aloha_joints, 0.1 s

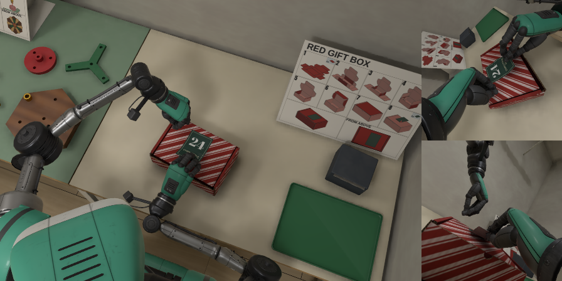R joints 47 30 -83 124 120 96 -99, 477 -32 108, 86 -14 -49, 49 -7 87, 0, tips 16 41 124, 22 51 126, 5 53 124, -12 45 121, -27 49 110. L joints 83 28 -60 80 91 -83 -43, 562 44 120, 0 8 -100, -1 100 8, 0, tips 14 -53 121, 22 -49 124, 4 -52 125, -13 -51 122, -28 -53 109. Torso joints 181. Base. Camera 91 -219 1226, 38 12 -92, 34 -94 2
[1.443, 0.481, -1.042, 1.388, 1.584, -1.451, -0.751, 0.00, 0.014, -0.053, 0.121, 0.022, -0.049, 0.124, 0.004, -0.052, 0.125, -0.013, -0.051, 0.122, -0.028, -0.053, 0.109, 0.820, 0.517, -1.450, 2.166, 2.100, 1.674, -1.720, 0.00, 0.016, 0.041, 0.124, 0.022, 0.051, 0.126, 0.005, 0.053, 0.124, -0.012, 0.045, 0.121, -0.027, 0.049, 0.110, 0.181, 0.000, 0.000, 0.000]

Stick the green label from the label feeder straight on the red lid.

[1.444, 0.482, -1.041, 1.390, 1.584, -1.452, -0.750, 0.00, 0.020, -0.075, 0.107, 0.019, -0.034, 0.117, 0.005, -0.044, 0.121, -0.013, -0.052, 0.122, -0.028, -0.054, 0.109, 0.816, 0.516, -1.453, 2.164, 2.096, 1.675, -1.718, 0.00, 0.021, 0.058, 0.117, 0.020, 0.038, 0.120, 0.005, 0.047, 0.121, -0.012, 0.045, 0.121, -0.027, 0.049, 0.110, 0.181, 0.000, 0.000, 0.000]
